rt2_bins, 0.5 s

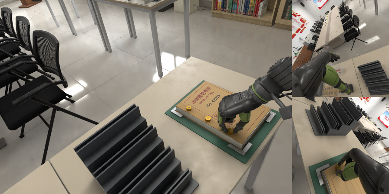R 330 -291 48, 0 1 -100, 93 38 0, 5, tips 16 32 124, 17 59 126, 6 45 70, -10 41 62, -21 40 56. L 515 29 540, 0 0 -100, -100 0 0, 96, tips 15 12 123, 21 -106 124, 4 -106 125, -13 -107 122, -28 -104 102. Camera 270 132 567, 49 -57 -66, -83 -53 -16

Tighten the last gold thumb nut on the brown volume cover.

0 128 128 128 128 128 128 236 119 128 128 137 129 128 128 128 128 128 128 128 128 128 128 128 128 128 128 128 128 0 128 128 128 128 128 128 128 128 128 128 128 128 128 128 128
